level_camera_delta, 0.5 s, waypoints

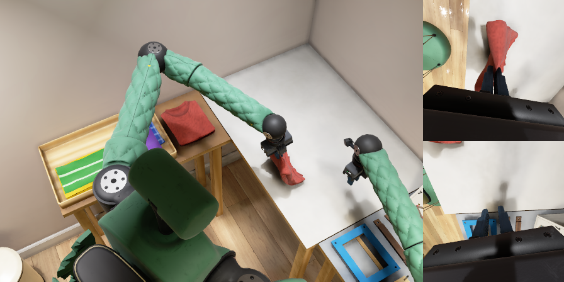R 468 1443 827, -1 100 0, 80 1 61, 20. L 207 1455 951, 17 98 9, 87 -19 45, 5. Base. Camera 1620, -3 82 57, 100 4 0

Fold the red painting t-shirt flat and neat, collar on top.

R500500500 L526456513494501514498 B500500500
